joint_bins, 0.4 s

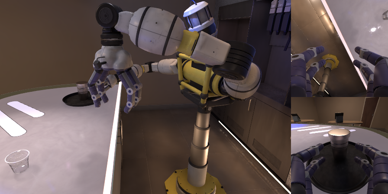R joints 60 72 -65 119 17 -37 158, 868 -452 93, 95 20 -25, 20 -98 0, 119, tips 29 -72 234, 29 72 234, -29 73 234, -29 -72 234. L joints 124 39 -104 68 -68 107 -12, 779 470 299, 0 0 -100, 77 -64 0, 115, tips 30 70 234, 29 -71 234, -29 -70 234, -29 71 234. Torso joints 569. Camera 872 1214 595, -27 -90 -34, -96 29 0

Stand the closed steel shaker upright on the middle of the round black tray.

142 144 126 146 146 123 124 151 128 128 128 128 128 128 128 128 128 128 128 128 128 128 128 128 128 128 128 146 128 128 128 128 128 128 128 128 128 128 128 128 128
